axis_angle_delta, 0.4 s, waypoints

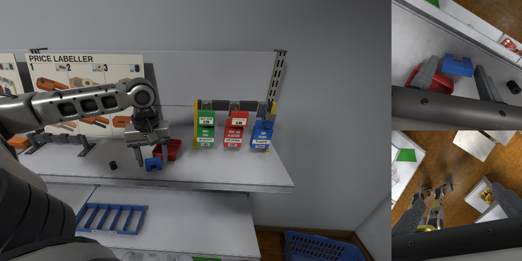R 388 -383 244, 0 0 -100, 0 -100 0, 110. L 312 399 35, 0 -1 -100, -78 62 0, 60. Base. Head 41 32. Camera 108 58 377, 64 55 -53, 65 -76 0

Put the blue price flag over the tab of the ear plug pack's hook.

left position: 0.0 0.0 0.0; rotation: 0.65 -0.76 0.00 0.5; gripper: 4.5
base: 0.0 0.0 0.0
